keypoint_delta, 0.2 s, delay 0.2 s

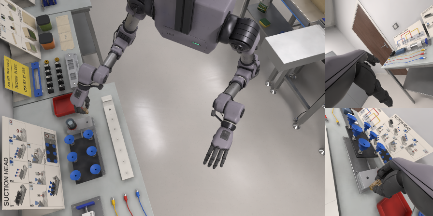R -399 1197 684, 0 100 0, -55 0 -84, 12, tips 15 34 124, 22 63 125, 5 60 125, -12 43 55, -28 40 51. L 222 1086 390, -23 87 -45, 39 50 77, 96, tips 15 12 123, 26 -105 124, 5 -106 125, -16 -106 122, -40 -102 103. Base. Camera 1306, 1 87 50, 100 -1 0

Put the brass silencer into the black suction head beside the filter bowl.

R501508463490500490512499505t503524490i499488496m500488495r500499501l500500500 L500500500500500500500500500 B500500500
